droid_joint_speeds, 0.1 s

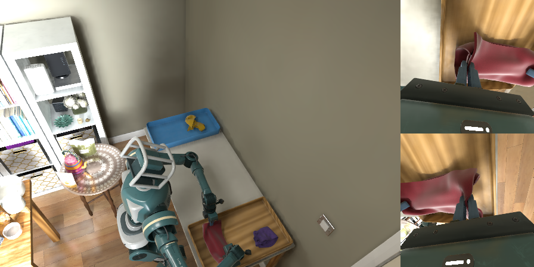R joints 85 85 -99 109 -82 72 19, 365 -383 854, -2 24 -97, 3 -97 -24, 7. L joints 74 -4 -89 88 -107 78 94, 357 -164 852, 1 -24 -97, 4 -97 24, 5. Torso joints 358. Base. Camera -38 -810 2451, 27 62 -73, 93 -36 4

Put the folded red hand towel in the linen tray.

[-0.08, 0.06, -0.04, 0.07, -0.05, -0.11, 0.00, 0.96, -0.07, 0.00, -0.07, 0.07, -0.09, -0.04, 0.09, 1.00, 0.000, 0.000, 0.000, 0.00]
